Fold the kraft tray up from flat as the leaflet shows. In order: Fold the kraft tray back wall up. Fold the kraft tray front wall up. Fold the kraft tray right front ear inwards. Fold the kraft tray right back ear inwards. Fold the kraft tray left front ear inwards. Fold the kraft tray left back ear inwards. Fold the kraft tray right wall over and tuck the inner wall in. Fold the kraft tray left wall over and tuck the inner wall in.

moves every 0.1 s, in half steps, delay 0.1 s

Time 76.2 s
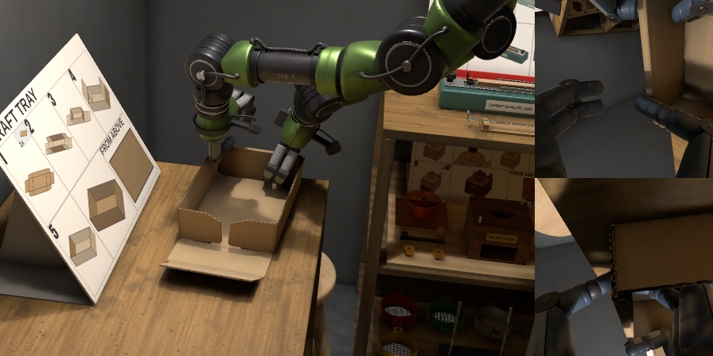C528 R513699618464593501480494402004t500487629i512509628m488509632e603628641 L496681628531561573463578450031t500521626i512472630m488472630e562613563

R500500500498502499500t500503499i500496498 Lt500528507
Rm500496498 Lt500529507
Rt500503499i500497499 L504522495t500531507
R499500502500502500500t500502499 Lt500532507
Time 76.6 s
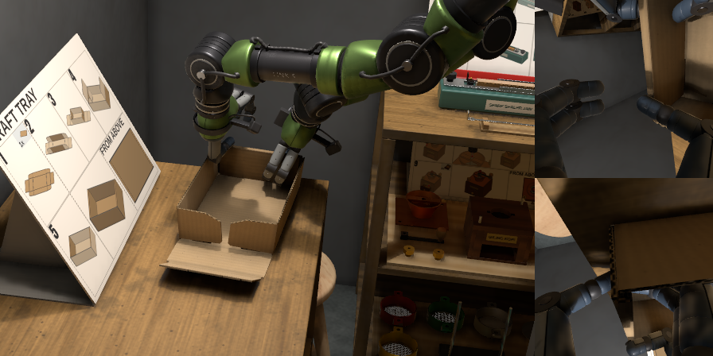C528 R513699618464593501480493402005t500487630i512509629m488509632e603627641 L495681628531561573463578450033t500522626i512472630m488472630e562613563

R498500499i500498499 Lt500533507
hold
L504524495t500534506
Lt500534505
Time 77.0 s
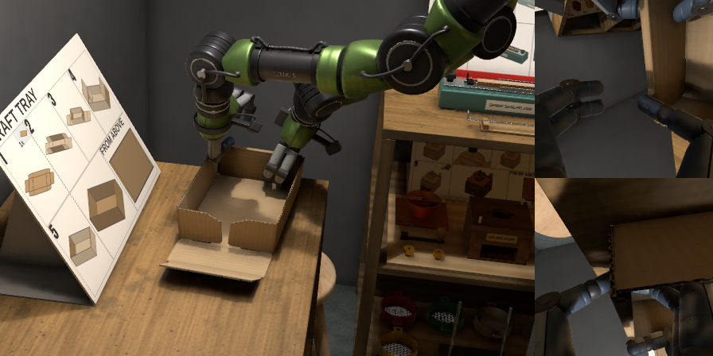C528 R513699618464593501479493403006t500487630i512509629m488509632e603627641 L495681628531562573463578450034t500523627i512472630m488472630e562613563

Rm500496498
hold
Rm500497498
Rt500501500i500499500m500498499 L505516498
Rt500499500i500501500m500500499 L506500500
Rt500498500i500502500m500502500 L505480498t500533505
Rt500497500i500503500m500503500 L503460492
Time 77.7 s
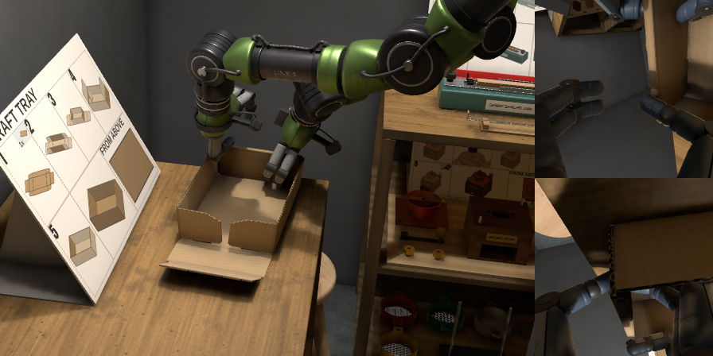C528 R513699618464593501479493403007t500486630i512510630m488510633e603628641 L496680628531562573463578449038t500528628i512472630m488472630e562613563

Rt500496500i500504500m500504500 L500460487t500524503
R500500500t500492500i500509500m500511499 Lt500514501
Rt500490500i500512501m500513499 Lt500498499
Rt500493500m500510499 L506494500t500486496
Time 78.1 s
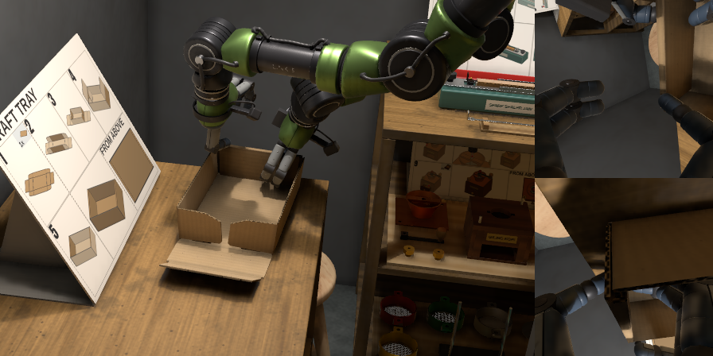C528 R512699618464593501479493403016t500482630i512514630m488515632e603628641 L495674627531561573464579450058t500547635i512472630m488472630e564615562

Rm500506499 Lt500484495
Rt500499499m500502499 Lt500486496
hold
Rt500496499i500505500m500504499 L499496491
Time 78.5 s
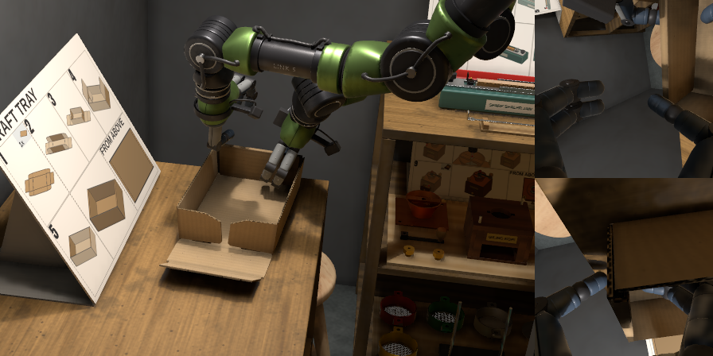C528 R513699618464593501479493403032t500475630i512524631m488525631e603628641 L496673627532560573464579450043t500532630i512472630m488472630e564615562

R501496498501500498500t500487506i500513506m500512506 L495482460495496502500
R499492497502500494500t500483515i500517515m500516515 L493470427490490505500
R496486494502500490500t500481515i500515513m500515513 L494472400480482508500
R491482490503498486500i500509508m500509508 L498480389475476510500
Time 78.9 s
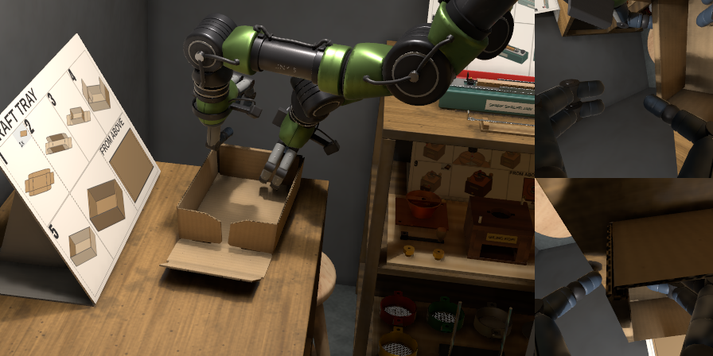C528 R513698618465594502479494403053t500464635i512535637m488535637e603627641 L495671622530562572464577448040t500529629i512472630m488472630e565616560

R489480490504498484500t500493504i500508505m500507504 L499490385471470511500
R486478491504500482500i500507503 L498494384470470512500
R486480493504500482500i500504501 L496498382470470512500
R486484493504500482500i500501500 L497500380472472511500
